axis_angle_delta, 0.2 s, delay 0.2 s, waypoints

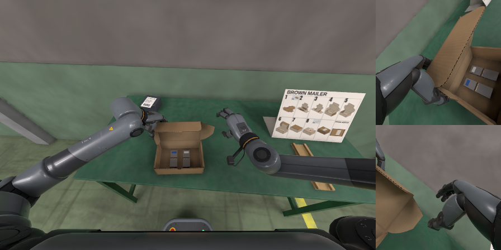R 492 -152 257, 67 19 -72, 69 20 69, 64, tips 16 6 124, 27 87 124, 6 87 124, -13 40 66. L 510 142 184, -7 -1 -100, -86 51 5, 63, tips 17 -7 123, 27 -86 125, 6 -87 124, -16 -87 121. Base. Head 0 49. Camera 127 0 667, 66 0 -75, 0 -100 0

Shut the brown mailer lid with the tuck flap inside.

right position: 1.7 -0.1 -0.4; rotation: -0.35 0.88 0.31 7.3; gripper: 6.4; thumb: 0.0 0.0 0.0; index: 0.0 -0.1 0.0; ring: 0.0 0.0 0.0
left position: 0.1 0.0 -0.1; rotation: 0.51 0.86 0.01 0.7; gripper: 6.3; thumb: 0.1 0.0 0.0; index: 0.0 0.0 0.0; middle: 0.0 0.0 0.0; ring: 0.0 0.0 0.0
base: 0.0 0.0 0.0
head: -0.2 0.1
